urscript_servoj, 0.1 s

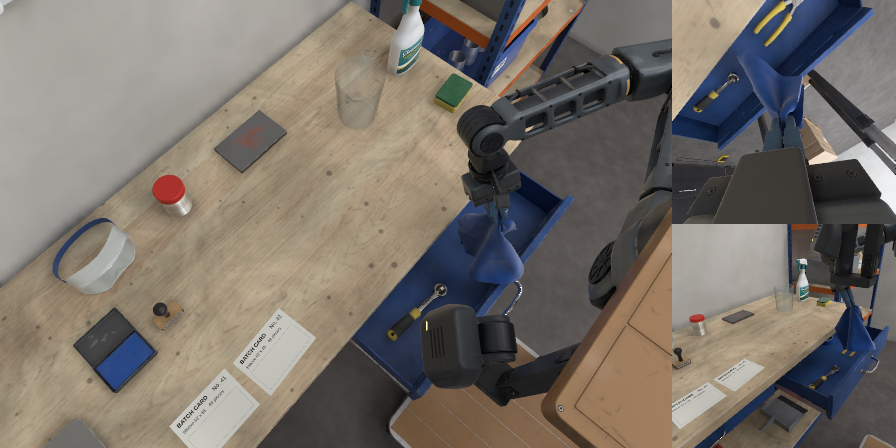R joints 79 95 -105 139 105 -92 89, 523 -111 299, -46 -2 -89, -46 -85 26, 7. Torso joints 431. Camera 504 422 1179, 26 -31 -91, -75 -66 1
servoj([1.3786, 1.6510, -1.8323, 2.4220, 1.8272, -1.6056, 1.5605])
rq_move(235)
set_torso([0.431])

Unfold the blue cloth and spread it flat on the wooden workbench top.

servoj([1.2479, 1.6684, -1.8101, 2.3711, 1.9510, -1.5969, 1.7594])
rq_move(240)
set_torso([0.425])
